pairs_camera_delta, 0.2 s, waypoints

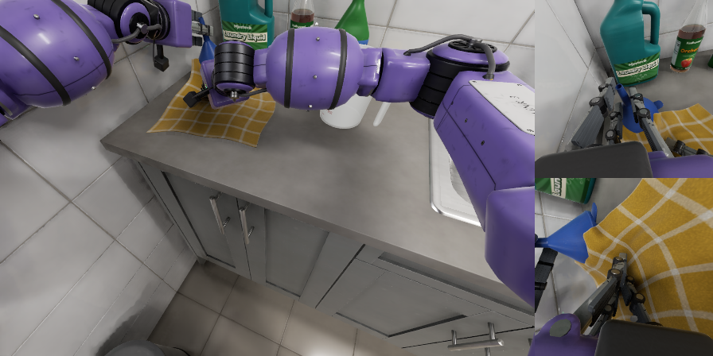R -135 -224 627, -33 -16 93, 26 93 25, 3. L -167 -377 596, 30 -44 85, 94 26 -21, 20. Camera 354, 0 -63 -77

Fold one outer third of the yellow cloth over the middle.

R: position x=+0 y=+8 z=+10 rotation rx=-1.4 ry=+0.5 rz=-0.6 grip=+1 | L: position x=+1 y=-23 z=-10 rotation rx=+0.3 ry=+0.1 rz=-0.3 grip=-11
